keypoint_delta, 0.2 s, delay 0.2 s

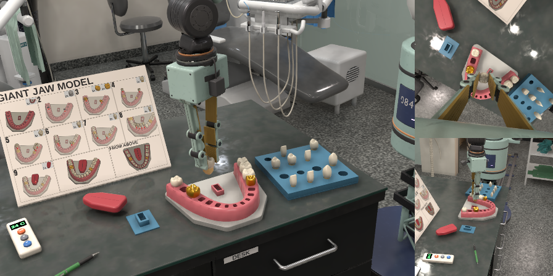R -37 558 1024, 2 100 1, 63 -2 77, 29. Base. Camera 689, -3 45 89, 100 6 0

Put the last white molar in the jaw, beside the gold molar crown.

R444524491509499522478501472 B500500500
